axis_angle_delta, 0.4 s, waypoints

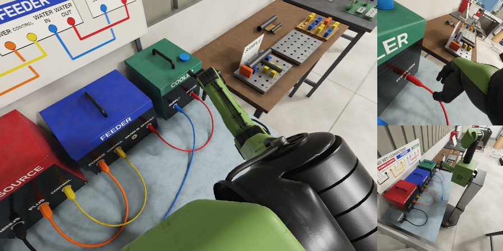R 548 -433 132, 13 15 -98, 28 -95 -11, 32, tips 16 23 124, 23 70 126, 6 70 125, -10 40 66. Base. Head -33 58. Camera 108 -38 800, 44 -29 -85, -55 -84 0

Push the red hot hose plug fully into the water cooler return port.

position: 3.3 0.0 -1.6; rotation: 0.42 -0.61 -0.67 10.4; thumb: -0.1 0.0 0.0; index: 0.0 -0.1 0.0; middle: 0.0 0.0 0.0; ring: 0.0 0.0 0.0
base: 0.0 0.0 0.0
